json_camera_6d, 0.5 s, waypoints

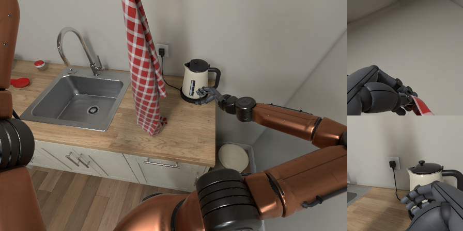R 109 -80 728, -83 19 52, 15 -83 54, 50, tips 13 8 104, 17 71 105, 3 71 105, -11 71 102. L -126 -373 351, 57 -19 80, -21 90 37, 0, tips 13 -41 104, 19 -45 106, 3 -37 104, -10 -38 103. Head -36 52. Camera 752, 0 -61 -79
{"right": {"position": [0.109, -0.080, 0.728], "rotation": [-0.536, -0.525, -0.661, 0.149, -0.830, 0.538], "gripper": 0.050, "thumb": [0.013, 0.008, 0.104], "index": [0.017, 0.071, 0.105], "middle": [0.003, 0.071, 0.105], "ring": [-0.011, 0.071, 0.102]}, "left": {"position": [-0.126, -0.373, 0.351], "rotation": [0.794, 0.380, -0.474, -0.212, 0.905, 0.370], "gripper": 0.000, "thumb": [0.013, -0.041, 0.104], "index": [0.019, -0.045, 0.106], "middle": [0.003, -0.037, 0.104], "ring": [-0.010, -0.038, 0.103]}, "head": [-0.626, 0.910]}

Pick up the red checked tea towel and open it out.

{"right": {"position": [0.107, -0.080, 0.728], "rotation": [-0.536, -0.525, -0.661, 0.149, -0.830, 0.538], "gripper": 0.050, "thumb": [0.013, 0.008, 0.105], "index": [0.017, 0.071, 0.105], "middle": [0.003, 0.071, 0.105], "ring": [-0.011, 0.071, 0.102]}, "left": {"position": [-0.126, -0.373, 0.351], "rotation": [0.794, 0.381, -0.474, -0.213, 0.904, 0.370], "gripper": 0.001, "thumb": [0.020, -0.079, 0.078], "index": [0.015, -0.017, 0.091], "middle": [0.005, -0.028, 0.098], "ring": [-0.010, -0.039, 0.103]}, "head": [-0.626, 0.910]}
